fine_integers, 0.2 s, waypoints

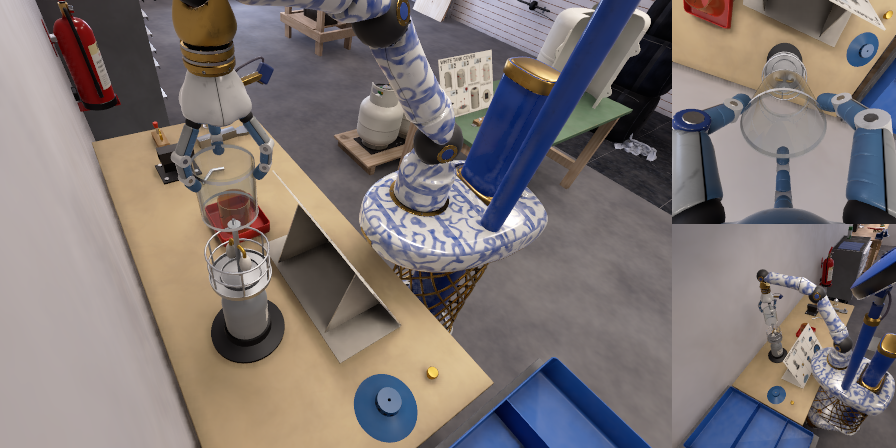R 559 99 495, 0 -1 -100, 0 100 -1, 86, tips 0 -50 146, 43 24 146, -47 25 146. Base. Camera 616 558 839, -35 -61 -71, -91 40 10
55919,9943,49547,50,-31380,107,8597,0,-4984,14647,4330,2398,14605,-4719,2544,14637,0,0,0

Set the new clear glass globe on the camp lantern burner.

55938,9949,49074,55,-31393,89,7131,0,-3653,14478,2702,1428,14326,-3027,1471,14438,18,26,0
